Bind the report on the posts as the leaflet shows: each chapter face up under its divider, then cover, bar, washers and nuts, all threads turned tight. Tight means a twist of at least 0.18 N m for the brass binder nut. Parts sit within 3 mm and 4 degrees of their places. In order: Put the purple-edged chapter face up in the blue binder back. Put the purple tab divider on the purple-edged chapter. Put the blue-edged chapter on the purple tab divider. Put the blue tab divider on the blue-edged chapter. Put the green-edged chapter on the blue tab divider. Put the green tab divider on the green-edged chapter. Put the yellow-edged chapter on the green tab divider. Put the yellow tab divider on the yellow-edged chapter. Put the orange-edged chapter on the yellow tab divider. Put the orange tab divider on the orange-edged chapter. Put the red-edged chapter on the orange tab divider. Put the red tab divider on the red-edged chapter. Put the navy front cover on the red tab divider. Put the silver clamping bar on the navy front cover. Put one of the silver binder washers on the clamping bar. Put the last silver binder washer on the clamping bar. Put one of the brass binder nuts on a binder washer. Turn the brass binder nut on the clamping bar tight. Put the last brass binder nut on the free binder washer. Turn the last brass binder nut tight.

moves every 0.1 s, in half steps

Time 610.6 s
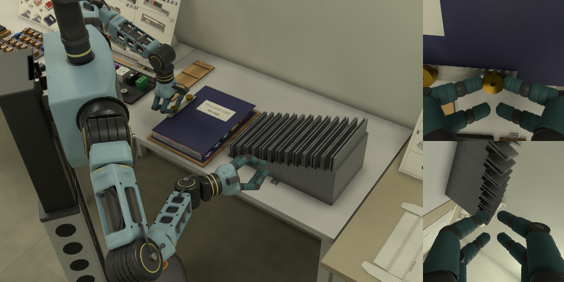C541 R515755512587514548478424561009t519487631i519513631m481513631r481487631e444723417 L445785619500600500436500423019t519517609i519481609m481489606r481511606e384701653

L519500512500646500500i500508496
L522500507500646500500m500501500r500499500
L523500501500648500500t500495497i500508495
L524500496500648500500
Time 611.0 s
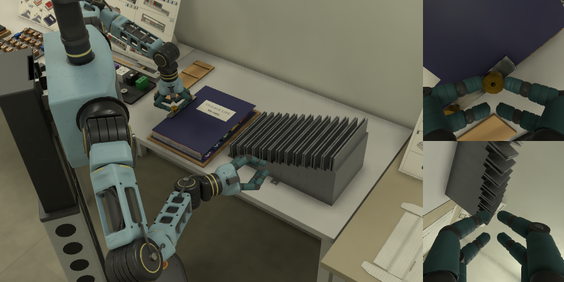C541 R515755512587514548479424561009t519487631i519513631m481513631r481487631e444723417 L449785620500600500400500495019t519517609i519482609m481489606r481511606e385704653

L522500491500648500500
L522500487500648500500
L518500481500646500500
L513500478500646498500
